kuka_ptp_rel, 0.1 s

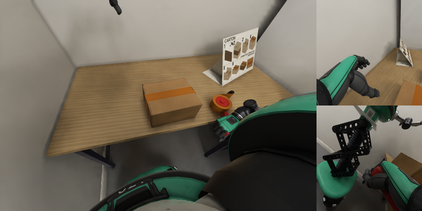R joints -39 55 24 87 116 -96 -119, 176 -415 776, -9 37 -92, -4 93 37, 0, tips 38 65 102, 20 35 74, 5 33 72, -9 31 67, -23 37 54. L joints 100 13 -63 65 93 -60 17, 587 -117 1252, -6 -50 -87, -75 60 -29, 85, tips 15 3 124, 21 -97 125, 4 -97 125, -12 -97 122, -27 -96 106. Torso joints 279. Base. Camera 110 -31 1325, 54 -26 -80, -39 -92 3

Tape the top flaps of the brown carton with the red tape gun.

R: PTP_REL {A1 0.44, A2 -0.06, A3 -0.51, A4 -0.46, A5 -0.16, A6 0.03, A7 -0.28}
L: PTP_REL {A1 0.03, A2 -0.11, A3 -0.02, A4 -0.13, A5 -0.01, A6 0.00, A7 -0.03}
L: GRIP(84.6)
